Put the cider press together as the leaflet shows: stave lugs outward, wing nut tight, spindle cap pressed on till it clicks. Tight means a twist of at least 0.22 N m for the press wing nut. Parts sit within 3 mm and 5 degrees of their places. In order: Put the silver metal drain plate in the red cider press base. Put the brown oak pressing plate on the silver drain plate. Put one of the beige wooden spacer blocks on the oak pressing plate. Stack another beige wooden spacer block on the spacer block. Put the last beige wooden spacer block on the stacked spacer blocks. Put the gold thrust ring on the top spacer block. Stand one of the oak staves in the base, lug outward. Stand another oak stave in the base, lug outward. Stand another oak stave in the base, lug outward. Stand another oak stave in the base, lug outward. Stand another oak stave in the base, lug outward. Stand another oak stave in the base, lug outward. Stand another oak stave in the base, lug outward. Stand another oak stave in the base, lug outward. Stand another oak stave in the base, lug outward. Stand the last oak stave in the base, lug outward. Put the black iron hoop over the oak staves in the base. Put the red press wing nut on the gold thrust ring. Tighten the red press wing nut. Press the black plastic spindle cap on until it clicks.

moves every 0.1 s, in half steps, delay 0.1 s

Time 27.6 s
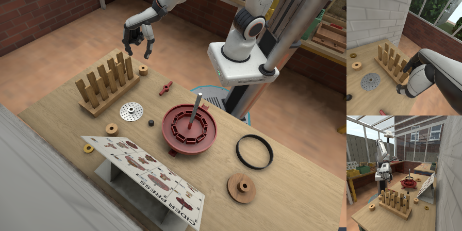C557 R473634416497596473403503522032t521528676i521602678m509562605r486557593l470555584e593531462

R491560435491514504500
R490560434493514505500
R490564434493514505500
R487570430492516507500
R486574432492516507500
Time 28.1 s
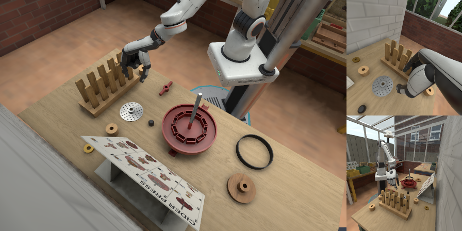C557 R470652397490594467406503534031t521529676i521603678m509562605r486557594l470555585e578535451

R487576435493514505500
R490576446494512503500
R492570458495510504500
R496556475495506504500
R499538490
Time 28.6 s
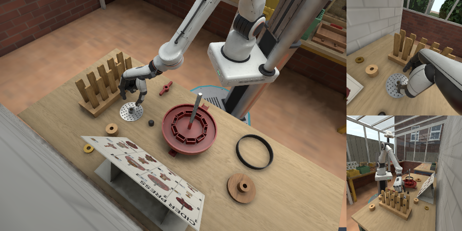C557 R466674379483591463411502546031t521529676i521603678m509562605r486557594l470555585e562547433

R501516503
hold
hold
R501498503
R501500503
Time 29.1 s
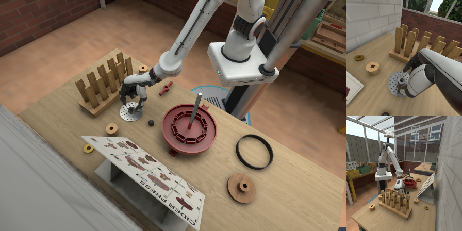C557 R466678379482591462411501546031t521529676i521603678m509562605r486557594l470555585e561548432

R501510503
R501520503
R501524505
R502522504500502500500t500502501i500497500
R502518504t500504501i500494500
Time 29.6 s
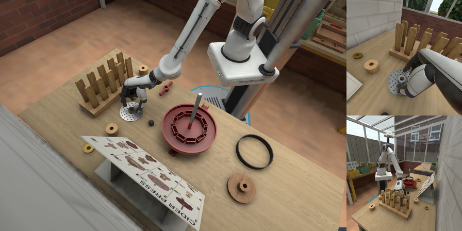C557 R466683379482591462411502546031t521529676i521603678m509562605r486557594l470555585e559550431

R502512501t500505500i500494500
Rt500506500i500494500
Rt500505500i500494500
R501498503t500505500i500494500
Rt500505500i500493500
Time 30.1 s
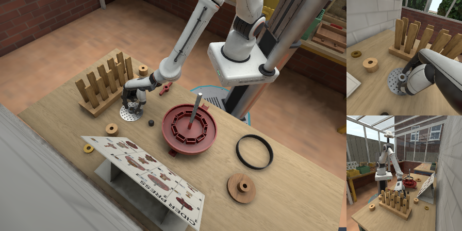C557 R466685379482591463412502547019t522537677i522594679m509561605r486557594l470555585e557551429

Rt500505500i500493500
Rt500505500i500498500
Rt500503499i501495499
Rt500508498i501489497m500500497r500501498l501500498
Rt501513496i502484495m500499495r500500496l501501496
Rt501516496i502484495m500500495r500500496
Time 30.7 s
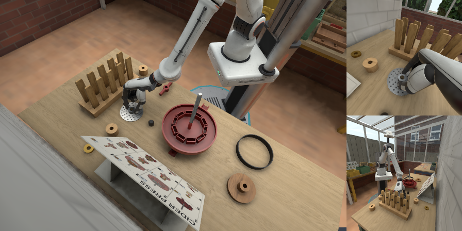C557 R466685379482591463412502547012t522541677i522589679m509562603r486557592l470556583e557551429

Rt501517495i502484495m500500495r500500496l501501496
Rm500500495r500500496l501501497
Rt501516496m500500496r500501496l500501497
Rm500500496r500501496l500501497
R502494504m500500496r500501496l500501497
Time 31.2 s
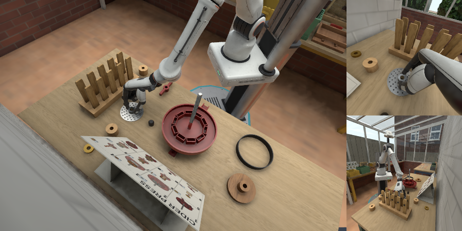C557 R466685379482591463412502547012t522542677i522588678m509562596r486557586l470557578e557551429

Rm500500496r499501496l500501497
R502494504t501517496m500501496r499501497l500501497
hold
Rm500502498r500502498
hold
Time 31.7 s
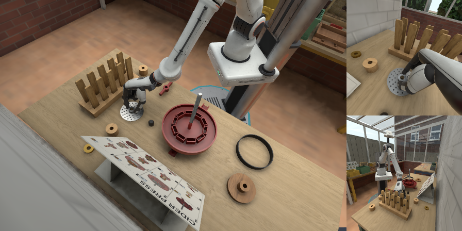C557 R466685379482591463412502547013t522542677i522588678m509563590r486559580l469559573e557551430

R503488502
R503464502
R508438498
R523416492
R538404487499500497500
R546402485
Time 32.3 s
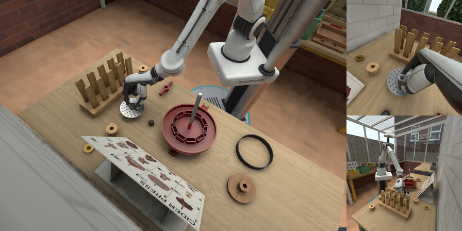C557 R468674378481591463412501547013t522542677i522588678m509564589r486560580l469559573e564545434

R548406481499498497500
R551408479499498497500
R553410480499498495500
R556408479
R559408479
